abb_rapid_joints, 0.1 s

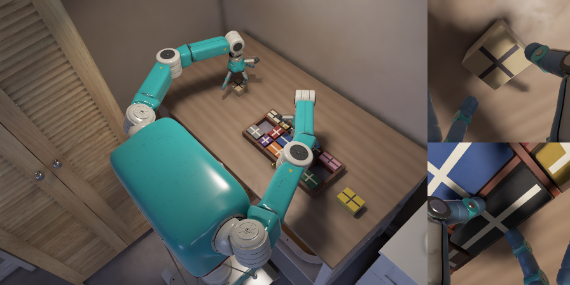R joints 84 -2 -65 25 75 -84 42, 563 8 56, 0 0 -100, 100 -1 0, 29, tips 0 -25 122, 91 0 113, 0 17 123, -92 0 112. L joints 69 55 -67 60 -93 83 -71, 575 405 83, 0 0 -100, 2 -100 0, 66, tips 0 39 123, 93 0 111, 0 -40 123, -93 0 111. Torso joints 455. Base. Camera -121 -517 1261, 27 50 -82, 77 -62 -13
T_ROB_R: MoveAbsJ [84.2,-2.1,-64.5,24.7,74.7,-83.8,42.1], vmax, fine, tool0;
T_ROB_R: g_MoveTo 28.9;
T_ROB_R: Set_thumb [0.0,-25.1,122.2];
T_ROB_R: Set_index [91.1,0.0,112.6];
T_ROB_R: Set_middle [0.0,17.2,122.9];
T_ROB_R: Set_ring [-91.6,0.0,112.2];
T_ROB_L: MoveAbsJ [69.0,55.3,-66.6,60.4,-93.3,83.4,-70.5], vmax, fine, tool0;
T_ROB_L: g_MoveTo 65.8;
T_ROB_L: Set_thumb [0.0,39.2,123.1];
T_ROB_L: Set_index [93.5,0.0,111.0];
T_ROB_L: Set_middle [0.0,-40.0,123.0];
T_ROB_L: Set_ring [-93.5,0.0,111.1];
Set_torso [454.6];
Set_base [0.0,0.0,0.0];

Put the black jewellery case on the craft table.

T_ROB_R: MoveAbsJ [85.2,0.7,-63.5,30.3,74.8,-86.8,44.9], vmax, fine, tool0;
T_ROB_R: g_MoveTo 14.4;
T_ROB_R: Set_thumb [0.0,-14.2,117.9];
T_ROB_R: Set_index [85.8,0.0,116.5];
T_ROB_R: Set_middle [0.0,1.4,114.8];
T_ROB_R: Set_ring [-86.1,0.0,116.2];
T_ROB_L: MoveAbsJ [68.8,55.5,-66.7,65.3,-93.8,83.6,-61.3], vmax, fine, tool0;
T_ROB_L: g_MoveTo 53.8;
T_ROB_L: Set_thumb [0.0,33.6,123.0];
T_ROB_L: Set_index [96.7,0.0,108.0];
T_ROB_L: Set_middle [0.0,-33.5,122.8];
T_ROB_L: Set_ring [-96.7,0.0,108.0];
